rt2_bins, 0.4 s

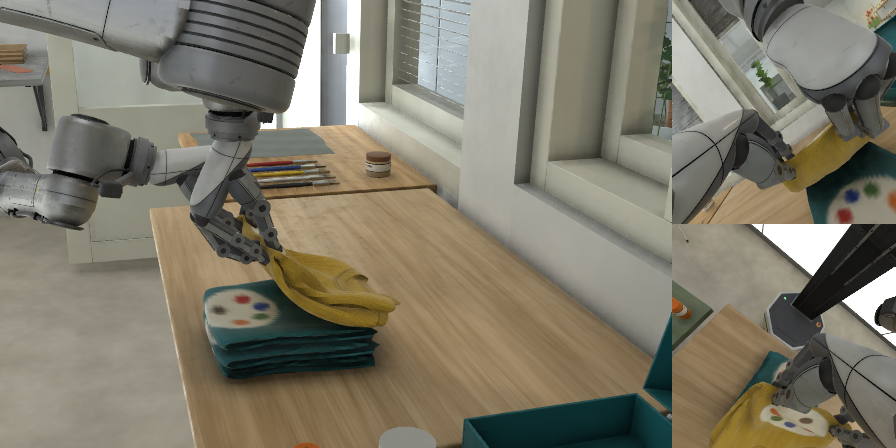R 518 -55 165, 56 0 -83, -83 0 -56, 2, tips 16 37 136, 25 53 135, 7 56 136, -11 52 132. L 519 67 165, 56 -1 -83, -83 0 -56, 2, tips 17 -39 135, 27 -57 136, 6 -58 137, -11 -52 132. Base. Camera 343 -992 532, 26 91 -33, 96 -27 1

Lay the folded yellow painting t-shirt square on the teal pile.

0 113 127 112 129 110 128 255 128 128 128 128 128 128 128 128 128 128 128 128 114 127 111 128 109 127 255 128 128 128 128 128 128 128 128 128 128 128 128 128 128 128
